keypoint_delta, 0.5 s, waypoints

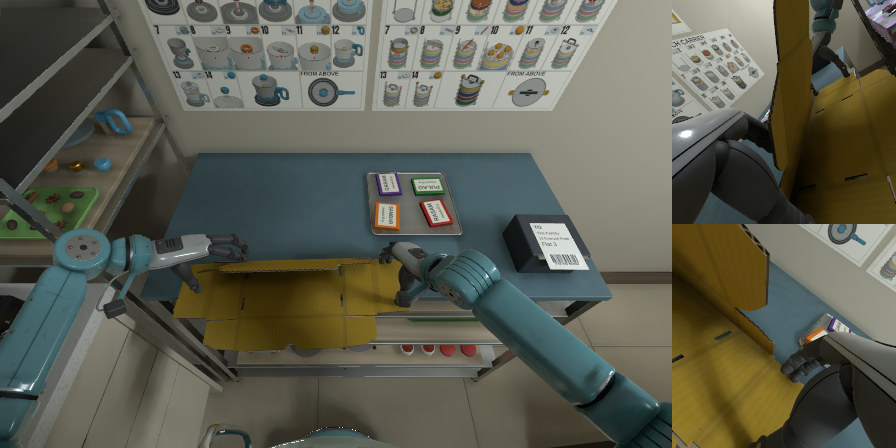R 118 603 324, -21 98 0, -19 -4 98, 81, tips 14 -1 124, 21 95 125, 4 95 125. L -228 555 317, 34 93 10, -81 35 -48, 96, tips 15 12 123, 20 -96 126, 4 -106 125. Base. Head 0 52. Camera 621, 0 79 62, 100 0 0

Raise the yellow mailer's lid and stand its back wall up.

R500514499499498502503501493t507505501i500499500m498503500 L545515491426489537447530521t500500500i501503501m500500500 E501500
